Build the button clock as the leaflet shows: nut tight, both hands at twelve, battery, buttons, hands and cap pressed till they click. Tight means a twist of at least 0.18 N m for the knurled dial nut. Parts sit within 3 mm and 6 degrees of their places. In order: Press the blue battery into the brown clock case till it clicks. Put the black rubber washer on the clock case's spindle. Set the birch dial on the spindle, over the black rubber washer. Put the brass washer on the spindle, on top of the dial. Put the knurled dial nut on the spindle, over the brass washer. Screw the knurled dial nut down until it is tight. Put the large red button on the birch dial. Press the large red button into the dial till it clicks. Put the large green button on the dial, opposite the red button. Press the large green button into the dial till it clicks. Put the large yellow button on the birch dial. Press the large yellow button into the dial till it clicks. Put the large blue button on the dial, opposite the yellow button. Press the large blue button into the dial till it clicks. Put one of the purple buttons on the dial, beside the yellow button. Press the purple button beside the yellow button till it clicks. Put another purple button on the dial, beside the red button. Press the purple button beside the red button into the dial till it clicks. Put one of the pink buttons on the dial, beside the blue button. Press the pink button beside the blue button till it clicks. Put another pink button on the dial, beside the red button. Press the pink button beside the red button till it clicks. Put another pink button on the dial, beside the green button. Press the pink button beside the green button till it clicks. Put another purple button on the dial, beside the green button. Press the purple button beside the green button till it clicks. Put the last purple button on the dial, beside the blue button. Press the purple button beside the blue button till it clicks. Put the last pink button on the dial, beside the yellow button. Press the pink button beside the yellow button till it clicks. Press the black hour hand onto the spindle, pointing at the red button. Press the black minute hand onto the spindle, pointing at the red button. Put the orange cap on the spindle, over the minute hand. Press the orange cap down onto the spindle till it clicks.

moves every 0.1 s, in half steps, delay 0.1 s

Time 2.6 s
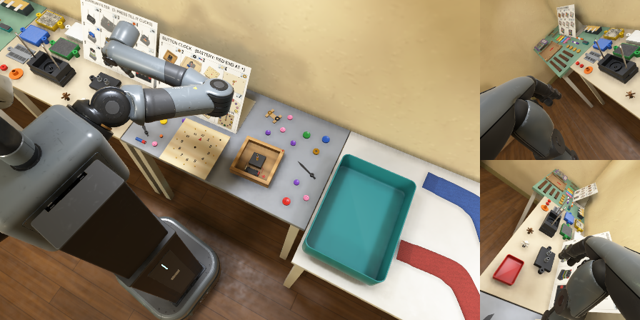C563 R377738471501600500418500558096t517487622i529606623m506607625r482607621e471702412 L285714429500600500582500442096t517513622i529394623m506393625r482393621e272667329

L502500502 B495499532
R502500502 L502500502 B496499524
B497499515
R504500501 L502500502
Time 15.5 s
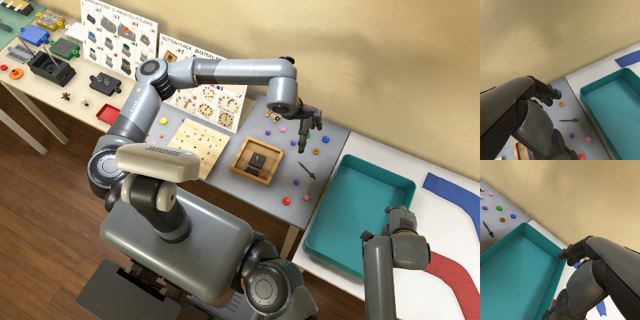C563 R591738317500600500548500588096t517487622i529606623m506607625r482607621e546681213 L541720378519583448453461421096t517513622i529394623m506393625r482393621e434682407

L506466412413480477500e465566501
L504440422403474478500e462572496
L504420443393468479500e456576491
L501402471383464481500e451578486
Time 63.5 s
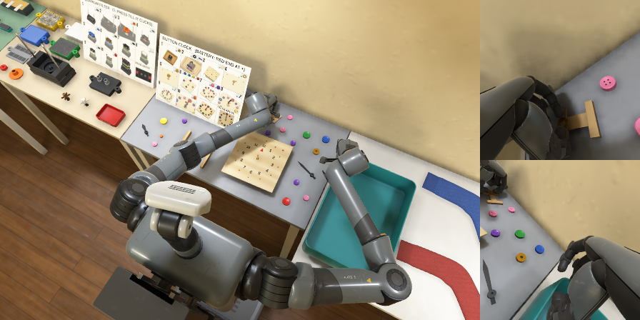C563 R577782396500600500525500597018t517523608i526570609m506544575r487540567e583735282 L519818473500600500458500409004t518470608i525442609m506456575r487460567e442759391

Lt500498499i500503498m500500498r500500499
Lt500497498i500503497m500500497r500500497
Lt500495499i499504498
L499498498m500500497r500500497
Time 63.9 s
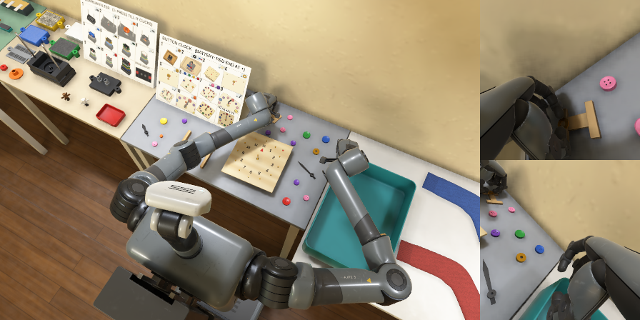C563 R577782396500600500525500597018t517523608i526570609m506544575r487540567e583735282 L519818473500600500458500409004t517470607i525442609m506456573r487460565e442759391

L498480494500504500500m500500497r500500497
L496456486500508500500
L492426471500512500500t501496498m500500497r500500497
L487408452500516500500e438510514
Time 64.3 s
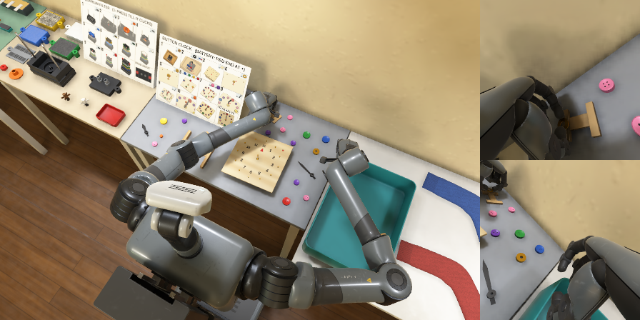C563 R577782397500600500525500597018t517523608i526570609m506544575r487540567e583735282 L518812471500600500455500411004t517470608i525442609m506456570r487460562e435761392

L482414424500522500500m500500497r500499497
L476436403498526501500
L473464389498526501500
L470486380498526501500m500499498r500499499
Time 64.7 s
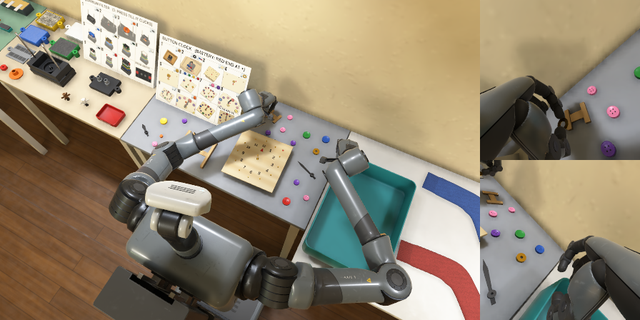C563 R577782396500600500525500597018t517523608i526570609m506544575r487540567e583735282 L514795453500600501441501420004t517470608i525442609m506456567r487459559e420767391

L469498376498524501500
L472502377499524502500
L473506381499524502500e447522471
L474510393496522501500
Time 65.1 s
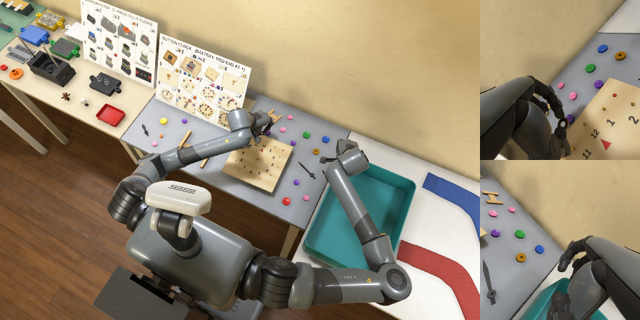C563 R577782396500600500525500597018t517523608i526570609m506544575r487540567e583735282 L509795430500600501429501430004t517470608i525442609m506455565r487458558e409773385

L481520420496516501500
L489526451498512501500
L496518478
hold
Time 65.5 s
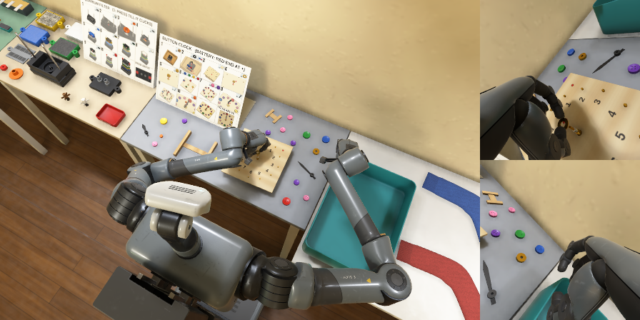C563 R577782396500600500525500597018t517523608i526570609m506544575r487540567e583735282 L504799412500600501420500440004t517470608i525442609m506455565r487458558e400777379

hold
L500500500
L500502500
L501514502
L501528504
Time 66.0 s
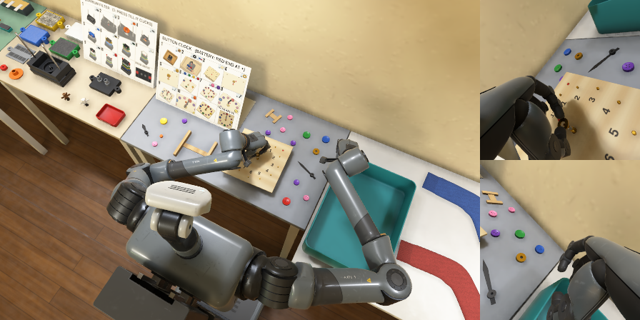C563 R577782396500600500525500597018t517523608i526570609m506544575r487540567e583735282 L504799412500600500420500440004t517470608i525442609m506455565r487458558e400777379

L501538504
L500540500
L499532498
L500522500
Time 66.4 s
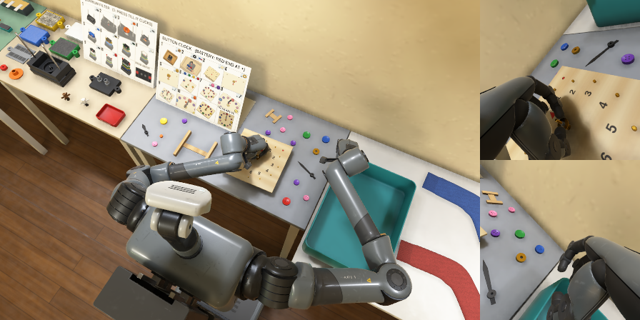C563 R577782397500600500525500597018t517523608i526570609m506544575r487540567e583735282 L505807412500600500420500440004t517470608i525443609m506455565r487458558e400778377

L500512500t502495498i500505498
hold
hold
Rt500497500i500503500 Lt501496499i499504498
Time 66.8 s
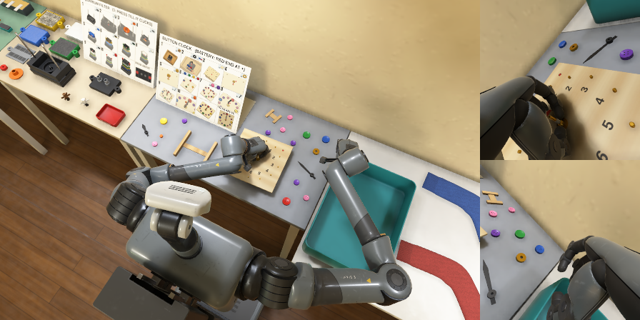C563 R577782396500600500525500597018t517523608i526570609m506544575r487540567e583735282 L505809412500600500420500440004t517470608i525443609m506455565r487458558e399779376

Rt500495500i500504500 Lt500499500i500501500
Lt500501500i500499500
Ri500502500 Lt500502500i500498500
Lt500503500i500497500
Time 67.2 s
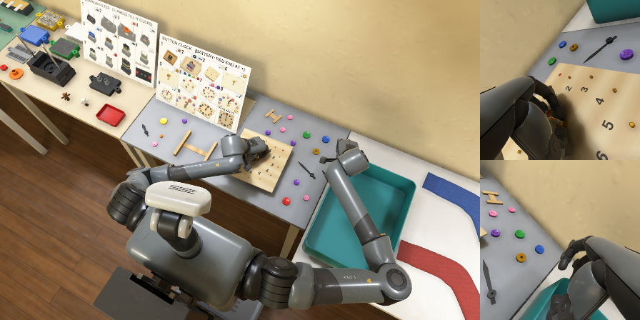C563 R577782396500600500525500597025t517518608i526574609m506544575r487540567e583735282 L505809412500600500420500440005t517470607i525442609m506455565r487458558e399779376

Lt500503500i500496500
Lt500507501i501491501m500500502r500500501
Li501490501m500501505r500501505
Lt501506501i501491501m500500506
